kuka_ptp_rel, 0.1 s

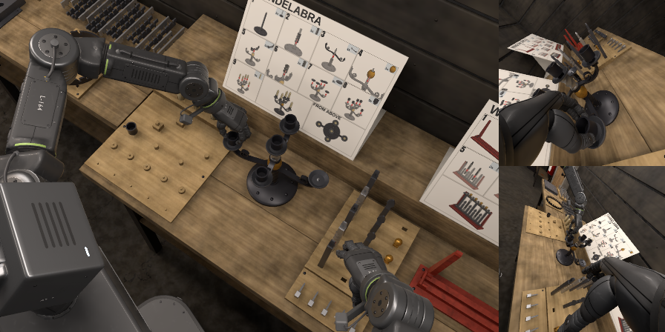R joints -40 118 44 110 130 -52 -34, 471 -226 324, 0 0 -100, 44 90 0, 81, tips 13 -10 103, 18 89 104, 3 89 105, -11 90 102, -24 88 86. L joints 101 59 -120 98 110 -36 -29, 530 233 153, -1 3 -100, -57 82 3, 22, tips 14 -22 104, 20 -57 105, 6 -57 105, -8 -35 47, -18 -34 43. Torso joints 782. Base. Camera 188 -289 1190, 28 37 -89, 80 -59 1

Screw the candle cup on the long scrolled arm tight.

L: PTP_REL {A1 -2.77, A2 -3.16, A3 3.54, A4 -6.51, A5 4.29, A6 -9.74, A7 -13.67}
L: GRIP(6.8)
